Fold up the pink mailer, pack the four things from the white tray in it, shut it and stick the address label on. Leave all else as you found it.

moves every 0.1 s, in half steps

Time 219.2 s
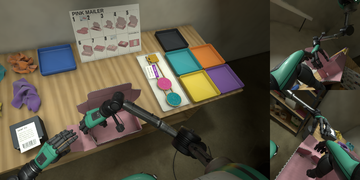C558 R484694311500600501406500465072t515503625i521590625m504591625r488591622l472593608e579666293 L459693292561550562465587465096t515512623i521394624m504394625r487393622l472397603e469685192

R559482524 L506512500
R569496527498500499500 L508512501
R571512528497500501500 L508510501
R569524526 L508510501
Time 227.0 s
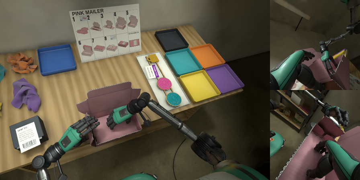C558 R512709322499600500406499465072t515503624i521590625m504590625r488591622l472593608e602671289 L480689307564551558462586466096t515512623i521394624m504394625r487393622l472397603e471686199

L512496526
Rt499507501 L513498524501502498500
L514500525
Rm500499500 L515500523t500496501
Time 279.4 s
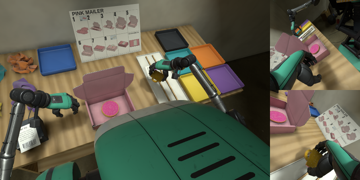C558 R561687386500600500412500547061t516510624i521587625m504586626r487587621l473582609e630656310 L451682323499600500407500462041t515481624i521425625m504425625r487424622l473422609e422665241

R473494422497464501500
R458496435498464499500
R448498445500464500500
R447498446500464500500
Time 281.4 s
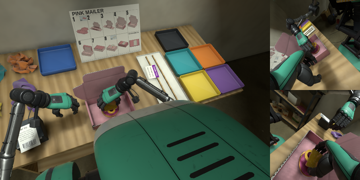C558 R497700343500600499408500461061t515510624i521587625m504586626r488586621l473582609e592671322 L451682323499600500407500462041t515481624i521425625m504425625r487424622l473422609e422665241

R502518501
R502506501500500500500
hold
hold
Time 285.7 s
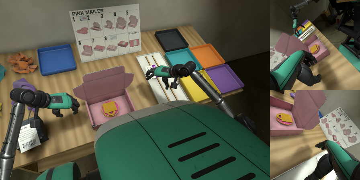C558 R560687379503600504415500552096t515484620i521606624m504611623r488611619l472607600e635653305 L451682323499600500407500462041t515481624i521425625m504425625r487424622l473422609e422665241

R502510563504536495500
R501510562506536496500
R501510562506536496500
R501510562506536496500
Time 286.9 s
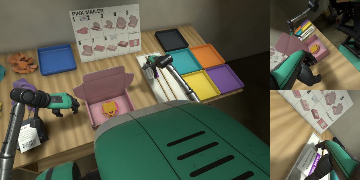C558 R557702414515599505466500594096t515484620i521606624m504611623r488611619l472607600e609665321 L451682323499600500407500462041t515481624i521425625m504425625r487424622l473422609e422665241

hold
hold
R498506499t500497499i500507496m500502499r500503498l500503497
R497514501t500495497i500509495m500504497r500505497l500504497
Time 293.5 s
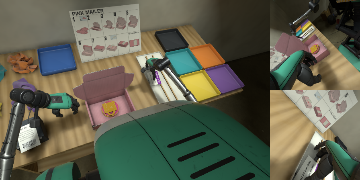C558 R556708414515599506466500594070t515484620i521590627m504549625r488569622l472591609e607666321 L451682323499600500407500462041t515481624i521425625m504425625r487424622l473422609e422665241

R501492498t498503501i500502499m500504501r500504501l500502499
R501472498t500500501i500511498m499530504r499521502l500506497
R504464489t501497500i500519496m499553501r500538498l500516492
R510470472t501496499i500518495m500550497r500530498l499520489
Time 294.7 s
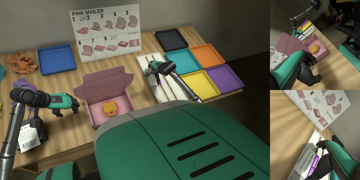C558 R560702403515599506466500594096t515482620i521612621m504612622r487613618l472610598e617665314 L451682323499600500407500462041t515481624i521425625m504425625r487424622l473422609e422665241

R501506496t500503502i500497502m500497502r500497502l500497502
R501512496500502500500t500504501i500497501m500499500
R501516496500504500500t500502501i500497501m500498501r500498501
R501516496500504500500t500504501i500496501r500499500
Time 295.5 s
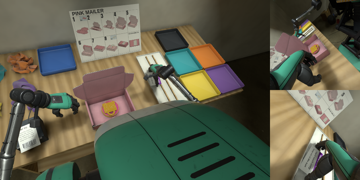C558 R561708401516599505469500595096t515489623i521606623m504608623r488610620l472607600e617667312 L451682323499600500407500462041t515481624i521425625m504425625r487424622l473422609e422665241

R501508498t500497499
hold
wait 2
R500500500502500501500t500502501i500497501m500498501r500498501l500497502
R500502500t500504502i500495502m500495502r500493502l500496503
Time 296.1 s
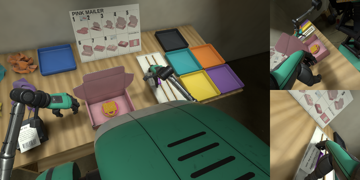C558 R561709401516599506471499596096t515486622i521607623m504608624r488608620l472606601e617668312 L451682323499600500407500462041t515481624i521425625m504425625r487424622l473422609e422665241

R501502498502498501500t500504502r500491502
Rt500504502m500496501r500497501l500497502
Rt500504501m500495500r500497500l500497502
Ri500496501
Rt500506502i500494502m500501500r500495500l500496502
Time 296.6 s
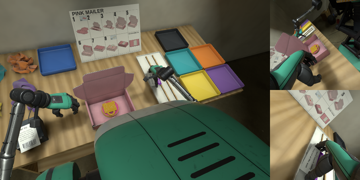C558 R561709401516599507470498595096t515490624i521604625m504602625r488601622l472601604e617668311 L451682323499600500407500462041t515481624i521425625m504425625r487424622l473422609e422665241

Rt500513503i500492502m500500501
Rt500519503i500490502m500497500
Rt500519503m500496500
Rt500519503i500488502r500497500
R501496503t500517503i499489503
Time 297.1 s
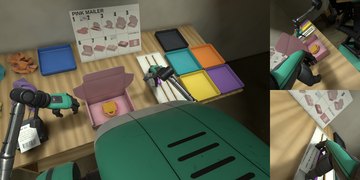C558 R561709401516599506470499595095t515492624i521603625m504603625r488599621l472598606e617668311 L451682323499600500407500462041t515481624i521425625m504425625r487424622l473422609e422665241

R502490501t500516503i499490503
R504484501t500514503m500498501
R502480501m500497501
R503472499498496506500t501516503i500488503m500496501
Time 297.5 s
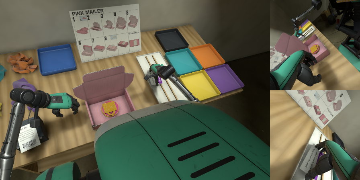C558 R561705401516599506470499595095t515493625i521603625m504603626r488596622l472598606e618667312 L451682323499600500407500462041t515481624i521425625m504425625r487424622l473422609e422665241

R503468497498494512500t501517502m500495500
R503476499i500488502
R503492499499498504500t500508500i500496500r500503500l500502499
Rt499485498i500508498m500501500r500504500
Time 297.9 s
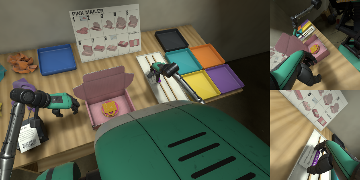C558 R562702401510599506467498594069t515511627i521591627m504599626r488598622l472599605e620665311 L451682323499600500407500462041t515481624i521425625m504425625r487424622l473422609e422665241

R500500500
hold
Rt500494498i501503499r500499500
Rt500496499i501504499m500502500r500482499l501492503
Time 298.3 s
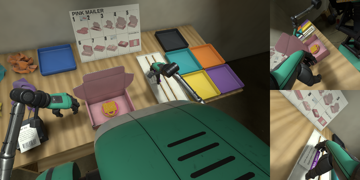C558 R562702401510599506467498594091t515494625i521600626m504600626r488599622l472600605e620665311 L451682323499600500407500462041t515481624i521425625m504425625r487424622l473422609e422665241

Rt501495499i502505499m501505500r501452484l504465503
Rt501495498i502504499m502506499r502445459l507443483
Rt500496499i502503499r502464448l505451460
Rr501488463l503477455
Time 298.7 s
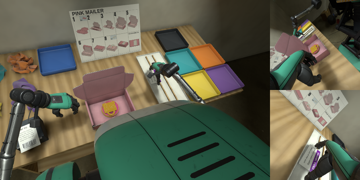C558 R562702401510599506467498594096t515488623i524605624m506606625r490540574l479538578e620665311 L451682323499600500407500462041t515481624i521425625m504425625r487424622l473422609e422665241

Rr501499485l501496475
Rr500500496
R500500500l501500498
R499504508498500506500r500500499
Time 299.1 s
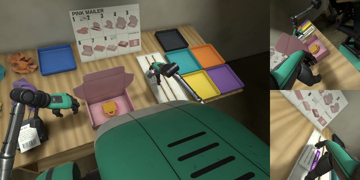C558 R562702401510599505467498594096t515487623i524606624m506606625r490540566l479538563e620665311 L451682323499600500407500462041t515481624i521425625m504425625r487424622l473422609e422665241

R500508517495502513500l500500498
R500510523494504517500l500500498
R501510522494502515500
R500514513497502509500
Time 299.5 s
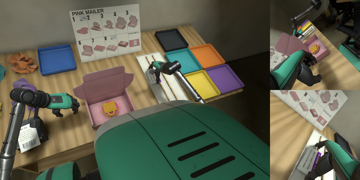C558 R561704405500600501469499595096t515487623i524606624m506606625r490540566l479538560e618666313 L451682323499600500407500462041t515481624i521425625m504425625r487424622l473422609e422665241

R500522504l500501499
R500524500500500500500
R501522498
R501512498
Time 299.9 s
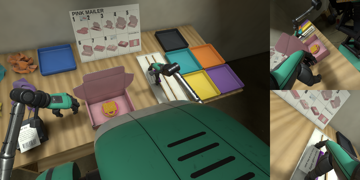C558 R561709405499600501469499595096t515487623i524606624m506606625r490540566l478539560e617667312 L451682323499600500407500462041t515481624i521425625m504425625r487424622l473422609e422665241

R500504500
hold
hold
Rt500503501i500493501m500496500
Rt500505501m500494500
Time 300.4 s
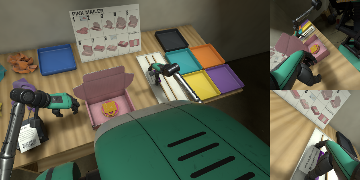C558 R561709405499600501469499595096t515488623i524602625m506604625r490540566l478539560e617667312 L451682323499600500407500462041t515481624i521425625m504425625r487424622l473422609e422665241

Rm500494500
Rt500505501i500497501m500499500
Rt501511503i499494502m500497501r500501498l500500498
Rt501516504i499491502m500494501r500500497l501500497
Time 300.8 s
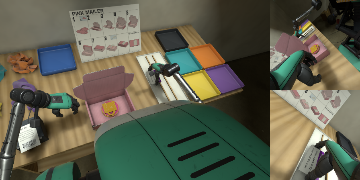C558 R561709405499600501469499595096t515490624i524602625m506602625r490541565l478539559e617667312 L451682323499600500407500462041t515481624i521425625m504425625r487424622l473422609e422665241

Rt501514503r500500497
Rt500516503i499490502m500493501r500500497l501501497
Rt500517503r500500497
Rr500500497l500500498
Ri500490502m500493500r500500497l500500498
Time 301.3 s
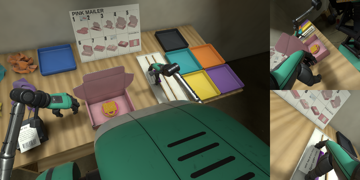C558 R561709405499600501469499595095t515491624i524601625m506601626r490540561l479540555e617667312 L451682323499600500407500462041t515481624i521425625m504425625r487424622l473422609e422665241

hold
Ri500489502r500501497l500501498
hold
R500504500
R500506500r500501499l500501499
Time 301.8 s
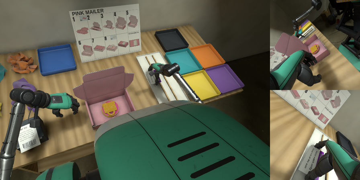C558 R561709405499600501469499595095t515490624i524601625m506601625r490541557l478541552e617667312 L451682323499600500407500462041t515481624i521425625m504425625r487424622l473422609e422665241

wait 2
R501502498i499490502r499501499
R501496498
R500492500
R500488500
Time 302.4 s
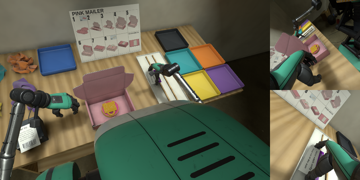C558 R561708405499600501469499595095t515490624i524601625m506601625r490542556l478542551e617667312 L451682323499600500407500462041t515481624i521425625m504425625r487424622l473422609e422665241

R500484500
R500482500
R500480500
R500480500
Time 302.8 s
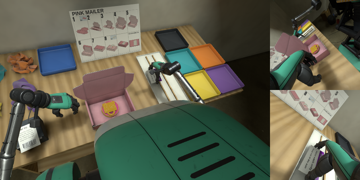C558 R561705405499600501469499595095t515490624i524601625m506601625r490542556l478542551e617666312 L451682323499600500407500462041t515481624i521425625m504425625r487424622l473422609e422665241

R500486500
hold
hold
R502476490500494500500
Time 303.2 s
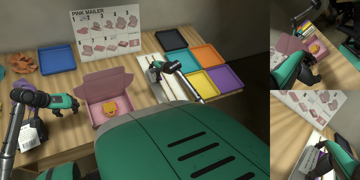C558 R561703405499600501469499595095t515490624i524601625m506601625r490542556l478542551e618666313 L451682323499600500407500462041t515481624i521425625m504425625r487424622l473422609e422665241

R504456482500486500500
R509452471497476501500
R509464463497470501500
R510470457497468501500
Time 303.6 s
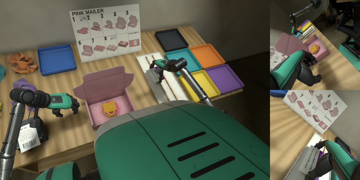C558 R562695400499600500455499589095t515490624i524601625m506601625r490542556l478542551e624662311 L451682323499600500407500462041t515481624i521425625m504425625r487424622l473422609e422665241

R508474456497468501500
R501478458497466501500
R494482459497466501500
R489486460497466501500
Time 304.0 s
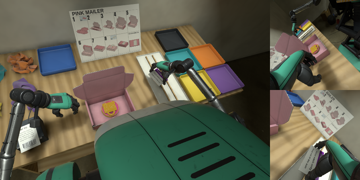C558 R563691391499600499436500577095t515490624i524601625m506601625r490542556l478542551e630658308 L451682323499600500407500462041t515481624i521425625m504425625r487424622l473422609e422665241

R487490459497466501500
R487490459499468502500
R487490459499468502500
R487490459497468501500
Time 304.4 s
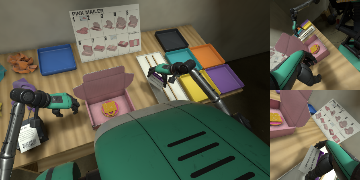C558 R560689382498600498420500560095t515490624i524601625m506601625r490542556l478542551e633655307 L451682323499600500407500462041t515481624i521425625m504425625r487424622l473422609e422665241

R485490458497466501500
R485490458497466501500
R485490460499466502500
R478492462498468499500
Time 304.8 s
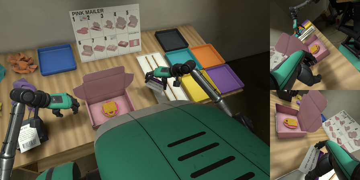C558 R557687374498600497408499539095t515490624i524601625m506601625r490542556l478542551e634654306 L451682323499600500407500462041t515481624i521425625m504425625r487424622l473422609e422665241

R469496463498468499500
R462498465497468501500
R458498463497466501500
R458498463498466499500
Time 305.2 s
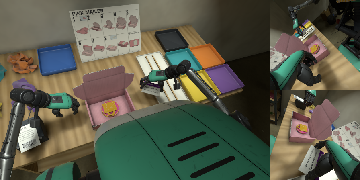C558 R550686366499600496401500516095t515490624i524601625m506601625r490542556l478542551e631655309 L451682323499600500407500462041t515481624i521425625m504425625r487424622l473422609e422665241

R458498463500466500500
R456498463499468502500
R456498463497468501500
R449500466498470499500
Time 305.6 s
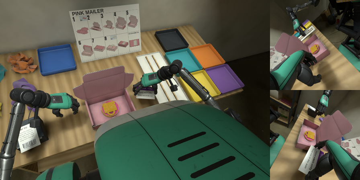C558 R541686359500600495400500493095t515490624i524601625m506601625r490542556l478542551e626658313 L451682323499600500407499462041t515481624i521425625m504425625r487424622l473422609e422665241

R441502470500474500500
R430504470500478500500
R423506472499482502500
R418504474499482502500
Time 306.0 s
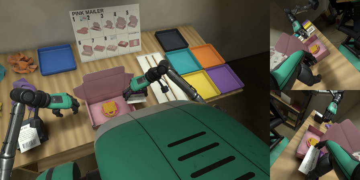C558 R528687353501600495403500476095t515490624i524601625m506601625r490542556l478542551e615663319 L451682323499600500407499462041t515481624i521425625m504425625r487424622l473422609e422665241

R417502476500482500500
R417502476500482500500
R417504476500484500500
R421516477499484502500
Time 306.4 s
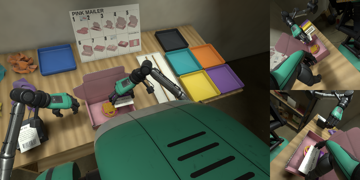C558 R511688348502600495407500464095t515490624i524601625m506601625r490542556l478542551e600666325 L451682323499600500407499462041t515481624i521425625m504425625r487424622l473422609e422665241

R428530480499486502500
R444548484500490500500t501516504i499491502l500500499
R459558489498494499500
R479552494
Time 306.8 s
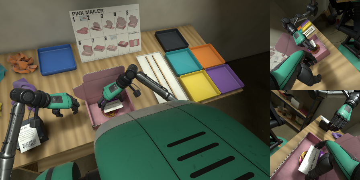C558 R499697344503600494410500457095t515490624i524601625m506601625r490542556l478542551e589668325 L451682323499600500407500462041t515481624i521425625m504425625r487424622l473422609e422665241

R492534497
R500516500
hold
hold
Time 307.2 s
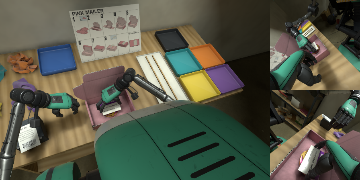C558 R498701344503600493410500457095t515491624i524601625m506601625r490543556l478542551e589669324 L451682323499600500407500462041t515481624i521425625m504425625r487424622l473422609e422665241

hold
R500502500
R500506500
R500510500
R500510500
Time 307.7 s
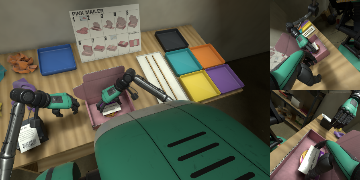C558 R498703344503600493410500457095t515491624i524601625m506601625r490543556l478542551e589670324 L451682323499600500407500462041t515481624i521425625m504425625r487424622l473422609e422665241

R500508500
R500506500
R500504500
hold
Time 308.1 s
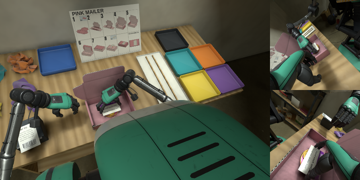C558 R497704344503600493410500457095t515491624i524601625m506601625r490543556l478542551e589670324 L451682323499600500407500462041t515481624i521425625m504425625r487424622l473422609e422665241

hold
hold
Rt500508502i500495501m500496500
Rt500499500i500499500m500499500
Ri500501500m500501500
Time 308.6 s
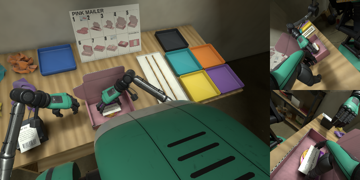C558 R497704344503600493410500457096t515489623i524601625m506601625r490543556l478542551e589670324 L451682323499600500407500462041t515481624i521425625m504425625r487424622l473422609e422665241

Rt500499500i500502500m500502500
Rt500499500i500503500m500503500
Ri500502500m500503500
Ri500502499m500504500r500498502l500499501
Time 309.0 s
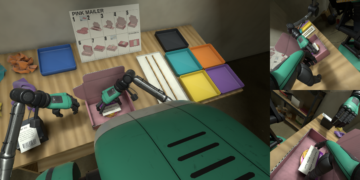C558 R497704344503600493410500457096t515488623i524604625m506604625r490543556l478542551e589670324 L451682323499600500407500462041t515481624i521425625m504425625r487424622l473422609e422665241

Rr500498506l501498505
Rr500500505l501499504
Rr500500503l500500504
Rr500500502l501499504
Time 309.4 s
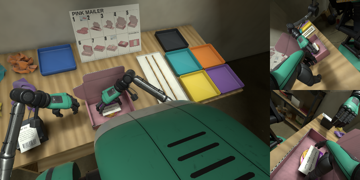C558 R497704344503600493410500457096t515487623i524606624m506606625r490541561l478540555e589670324 L451682323499600500407500462041t515481624i521425625m504425625r487424622l473422609e422665241

Rr500500502l501499504
Rr500500502
Rr500500502l500500502
Rr500500502
hold
Rr500500501
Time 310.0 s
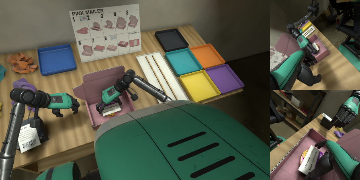C558 R497704344503600493410500457096t515487623i524606624m506606625r490540566l479539560e589670324 L451682323499600500407500462041t515481624i521425625m504425625r487424622l473422609e422665241

Rr500499501
hold
Rt500501500
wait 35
R503466497502500501500
